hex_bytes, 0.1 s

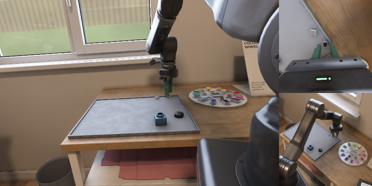R 128 270 782, 0 100 0, 51 0 86, 30. Base. Camera 312, -2 32 95, 100 7 0

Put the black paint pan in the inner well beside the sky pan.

8067FC839800800800B9A800800800
